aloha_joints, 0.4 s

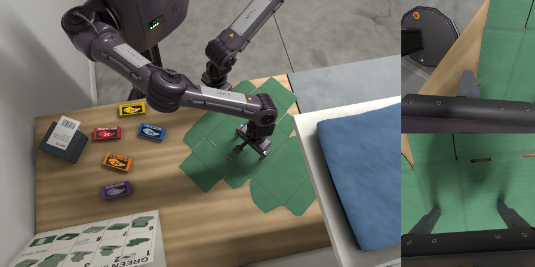R joints 93 -2 -122 50 -66 21 57, 594 -26 17, 1 0 -100, -100 -1 -1, 110. L joints 100 16 -115 114 -66 1 96, 357 29 31, -1 0 -100, 100 1 -1, 0. Torso joints 752. Base. Camera 679 -381 1054, -23 24 -94, 71 71 1
[1.743, 0.275, -2.013, 1.982, -1.144, 0.010, 1.676, 0.00, 1.620, -0.043, -2.123, 0.880, -1.150, 0.369, 0.987, 1.00, 0.752, 0.000, 0.000, 0.000]

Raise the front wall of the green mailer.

[1.732, 0.265, -2.041, 1.961, -1.117, -0.002, 1.662, 0.00, 1.601, -0.054, -2.133, 0.853, -1.139, 0.370, 0.980, 1.00, 0.752, 0.000, 0.000, 0.000]
